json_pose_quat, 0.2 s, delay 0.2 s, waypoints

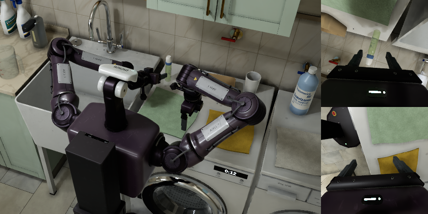R 379 -166 142, 0 0 -100, 100 -6 0, 110. L 630 96 105, 89 -14 -43, 6 98 -20, 70. Base. Camera -737 -508 1361, 65 28 -70, 41 -91 1
{"right": {"position": [0.379, -0.166, 0.142], "rotation": [0.001, -0.727, -0.687, -0.001], "gripper": 0.110}, "left": {"position": [0.630, 0.096, 0.105], "rotation": [0.527, -0.027, 0.844, -0.101], "gripper": 0.070}, "base": [0.000, 0.000, 0.000]}

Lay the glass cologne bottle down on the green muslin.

{"right": {"position": [0.380, -0.166, 0.142], "rotation": [0.004, -0.727, -0.687, 0.000]}, "left": {"position": [0.645, 0.096, 0.099], "rotation": [0.567, 0.058, 0.820, -0.055]}}
